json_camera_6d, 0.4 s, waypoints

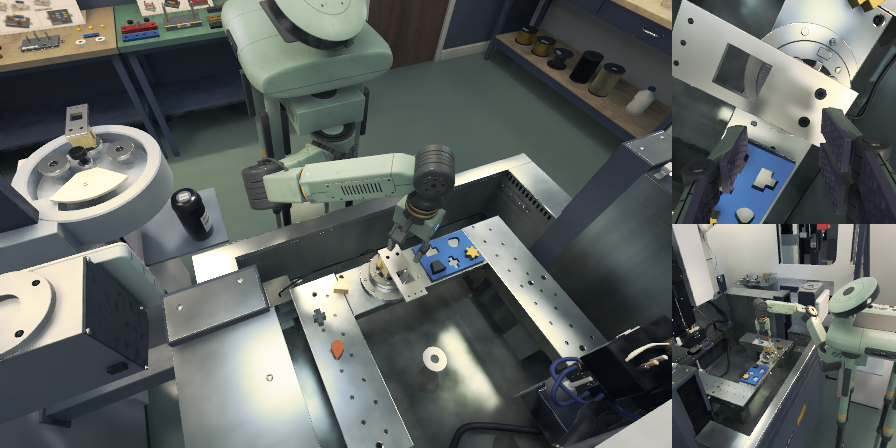R 163 55 786, -3 59 80, -77 -53 37, 51. Base. Camera 814, 3 -59 -80
{"arm": {"position": [0.163, 0.055, 0.786], "rotation": [-0.642, 0.606, -0.469, -0.766, -0.528, 0.366], "gripper": 0.051}, "base": [0.000, 0.000, 0.000]}

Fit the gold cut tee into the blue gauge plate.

{"arm": {"position": [0.065, 0.075, 0.775], "rotation": [-0.376, 0.738, -0.560, -0.926, -0.316, 0.206], "gripper": 0.051}, "base": [0.000, 0.000, 0.000]}
